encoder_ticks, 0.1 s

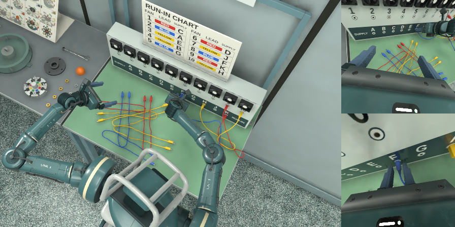R joints 91 -12 -109 56 -124 55 90, 635 136 64, 71 13 -70, 1 -98 -17, 24. L joints 79 111 -74 120 -60 39 -28, 416 413 211, 75 -39 -53, -46 -89 0, 110. Torso joints 356. Base. Camera -140 -139 1593, 40 16 -90, 46 -88 4
3086,1915,813,2680,635,2675,3071,24,2945,3309,1206,3414,1365,2488,1727,110,356,0,0,2048

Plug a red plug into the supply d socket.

3131,1977,830,2803,655,2714,3076,24,2945,3309,1207,3415,1364,2488,1728,110,356,0,0,2048
